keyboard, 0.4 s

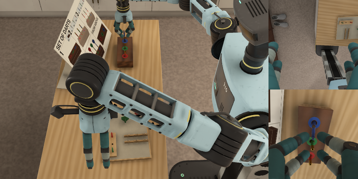R -60 1072 1241, 1 100 -8, 99 0 15, 11, tips 18 -14 131, 19 14 131, -19 14 131, -19 -14 131. L -90 669 396, 0 100 0, -3 0 100, 112, tips 19 66 131, 19 -66 131, -19 -66 131, -19 66 131. Base. Camera 1194, -1 78 63, 100 1 0

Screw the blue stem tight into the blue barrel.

R> d11 w11 q48
